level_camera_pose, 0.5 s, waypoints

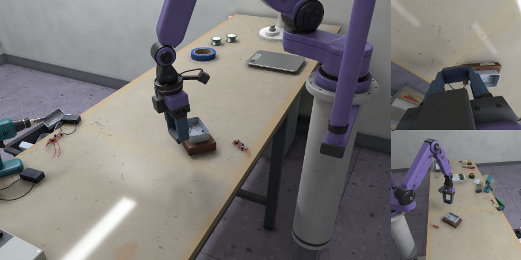R -56 522 826, 11 99 6, -47 0 88, 54. Camera 634, -1 53 85, 100 2 0
R486630456511599506453500588054

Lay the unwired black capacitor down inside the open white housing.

R495633481518598507465500594040
